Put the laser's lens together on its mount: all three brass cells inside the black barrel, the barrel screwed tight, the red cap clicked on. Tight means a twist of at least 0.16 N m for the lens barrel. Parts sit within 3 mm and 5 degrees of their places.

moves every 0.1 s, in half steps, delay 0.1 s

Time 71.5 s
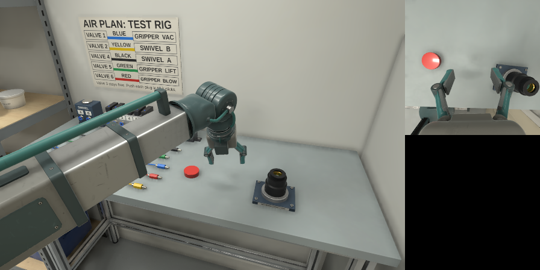C529 R513601396518591538598488482076e485552357

R400528546542528502500
R407530542537524502500
R421532534533520503500
R445530524525514502500
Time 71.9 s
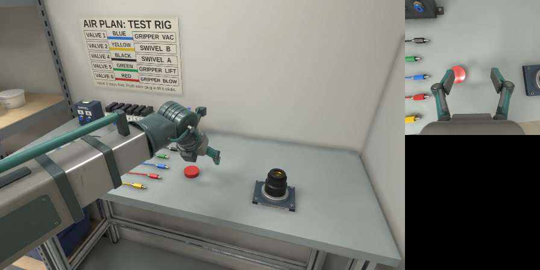C529 R495606405526579556593496463076e463563353

R468528514
R485518507
hold
R497502501502500501500
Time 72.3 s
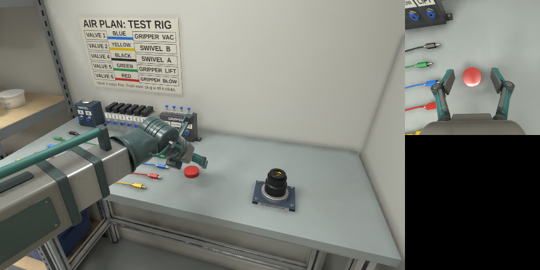C529 R489610407528574561591500458076e458568353

hold
hold
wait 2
R500508500
R500516500500500500494
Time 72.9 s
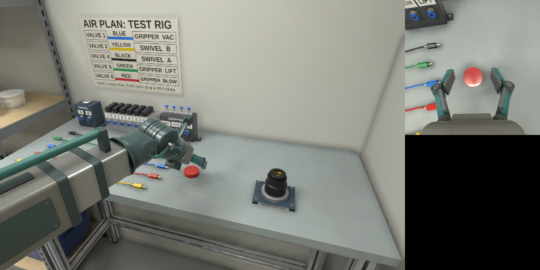C529 R489611407528574561591500458076e458568352

R500526500
R501534498500500500491
R501532498
R500524500
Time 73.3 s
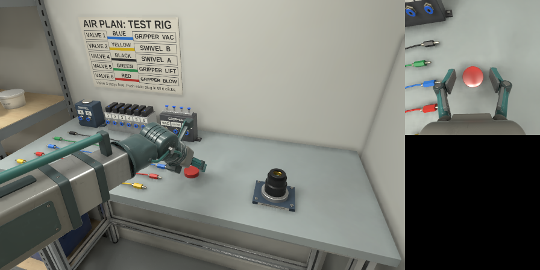C529 R489615407528574561591500458067e458572352

R500512500
hold
hold
R500500500500500500472
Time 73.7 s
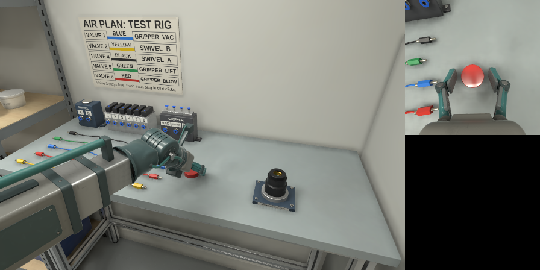C529 R489617407528574561591500458067e458573352

hold
hold
hold
hold
hold
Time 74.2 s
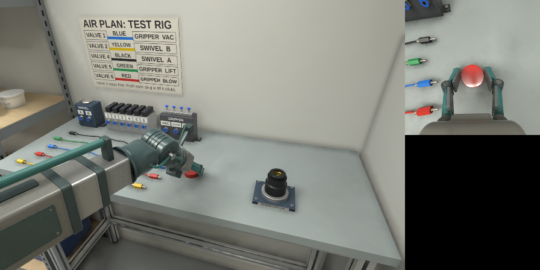C529 R489617407528574561591500458048e458573352

hold
hold
R500488500
R501472498
R508442496500502500500
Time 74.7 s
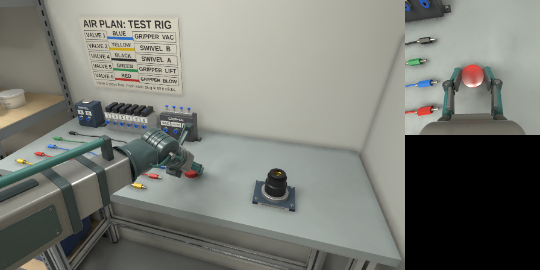C529 R489616407528574561591500458048e458573352

R520418490
R545408480500506500500
R572412468500510500500
R598434455500514500500
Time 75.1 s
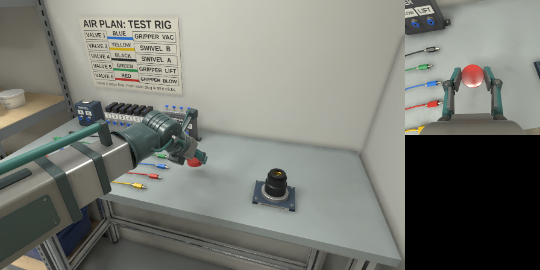C529 R494603405529574561590500457048e460564351

R613456448498516499500
R621474444498516499500
R623482443498518499500
R624486441500518500500
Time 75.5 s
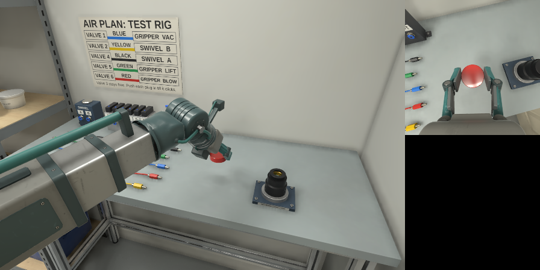C529 R512596397534574558586500449048e473556347

R624488441500518500500
R623490443501518498500
R618492445501518498500
R604498451501516498500
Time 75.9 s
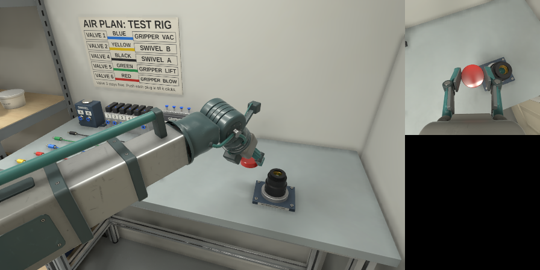C529 R535594386540574554580500440048e492554340

R586502460501512498500
R558508471501508498500
R538510481
R518508491500504500500
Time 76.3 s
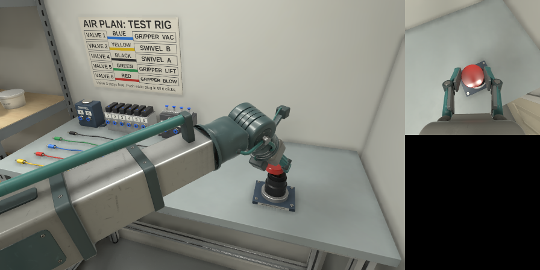C529 R546594381543574552577500436048e500554338

hold
R503502499
hold
hold
hold
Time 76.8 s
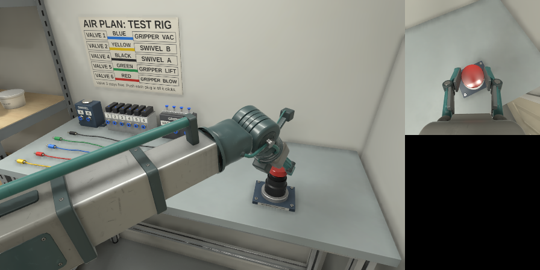C529 R548595380544574551576500435048e502555337

hold
R500506500
R500512500
R500516500
R500516500
hold
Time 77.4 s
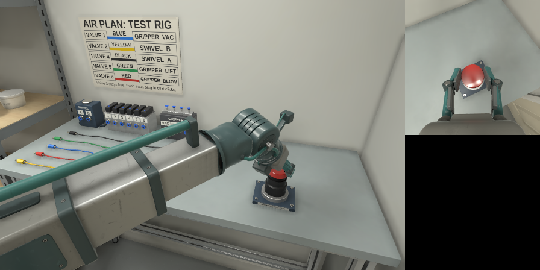C529 R548597380544574551576500435048e502557337

hold
R500504500
hold
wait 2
R500504500
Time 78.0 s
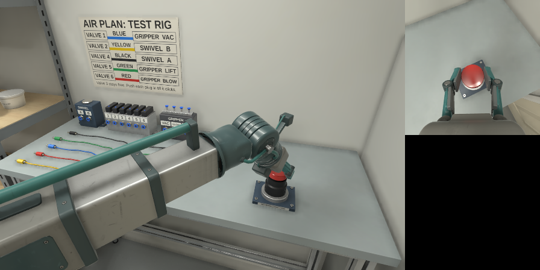C529 R548598380544574551576500435048e502558337

R500508500
R500510500
R500512500
R500512500
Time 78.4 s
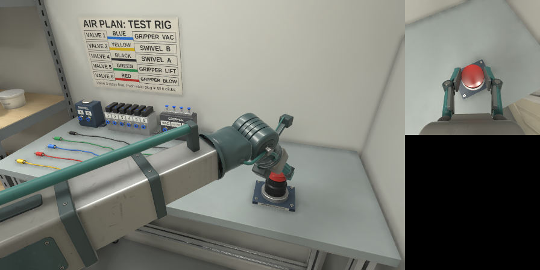C529 R548599380544573551576500435048e502559337

R500514500
R500516500
hold
hold
R500508500
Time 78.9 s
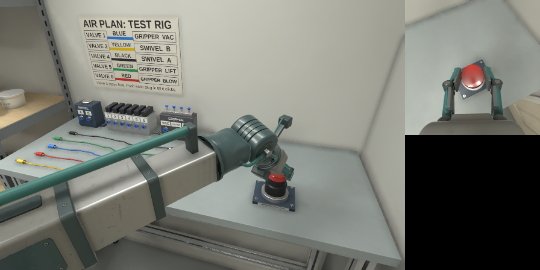C529 R548599380545573552576500435048e502559337

R500502500
R500498500
R500494500
hold
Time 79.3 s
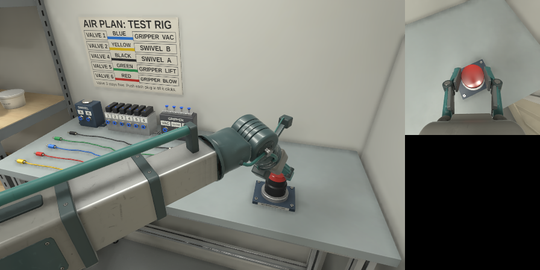C529 R548599380544573551576500435048e502559337

hold
R500494500500500500500
hold
hold
R500494500501500498523
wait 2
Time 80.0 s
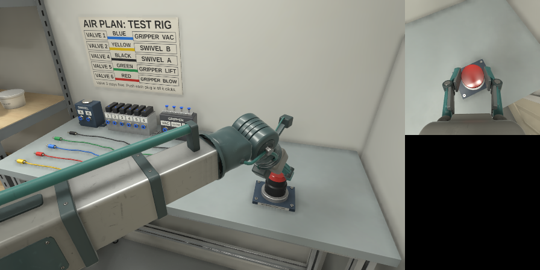C529 R548599380544574551576500435048e502559337

hold
hold
hold
hold
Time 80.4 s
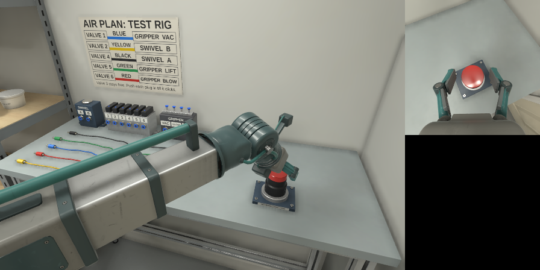C529 R548599380544573551576500435071e502558337

hold
R500494500
R500480500
R498458495500500500504
R491430489
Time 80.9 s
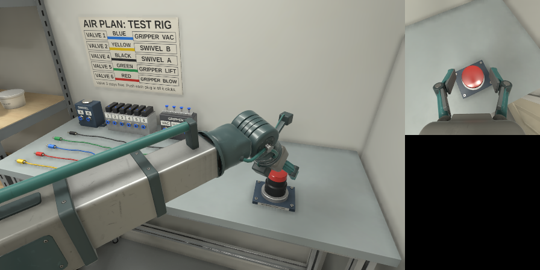C529 R548597380544573551576500435071e502557337

R479412474500500500515
R462410455
R451420445500500500513
R449436445
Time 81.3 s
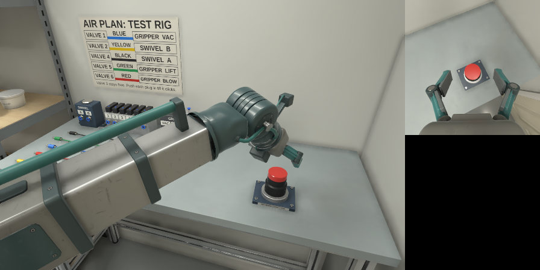C529 R544583375544574551576500435087e499547334

R457454453500500500506
R469470466
R482482479
hold
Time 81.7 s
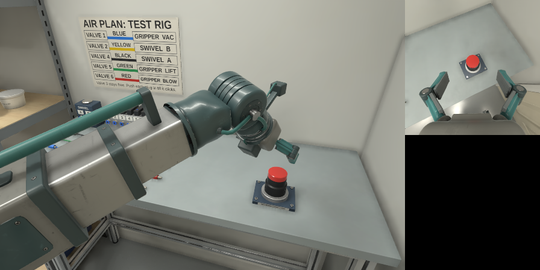C529 R537575368545573551576500435096e491539326

hold
hold
hold
hold
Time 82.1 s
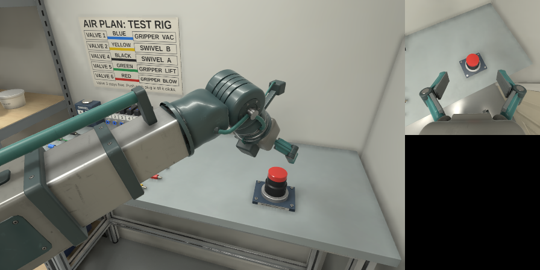C529 R536575367544574551576500435096e490539325

hold
hold
hold
hold
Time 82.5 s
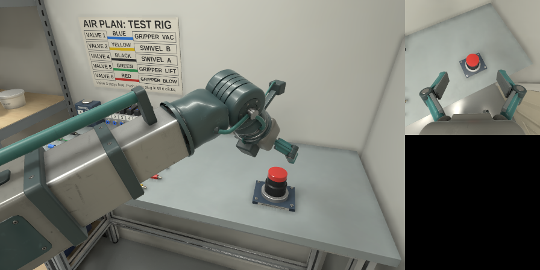C529 R536575367544574551576500435096e490539325

hold
hold
hold
hold
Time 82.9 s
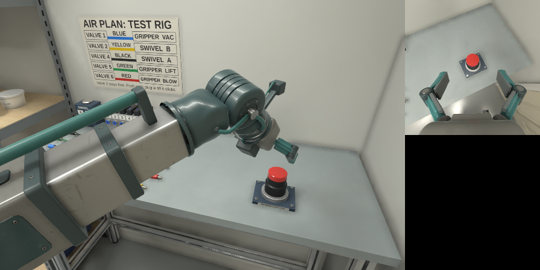C529 R536575367544574551576500435096e490539325

done
